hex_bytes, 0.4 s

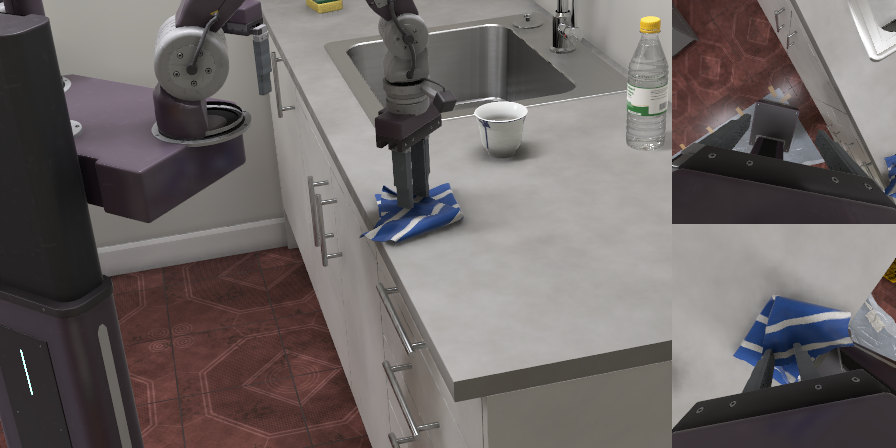R 54 761 1558, 0 100 0, -59 0 -81, 34. L -230 659 1847, 0 100 0, 83 0 -55, 110. Camera 787, -4 46 89, 100 9 0

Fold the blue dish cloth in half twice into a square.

8138927548087FF5FEF3D7FF7FE800800800800000
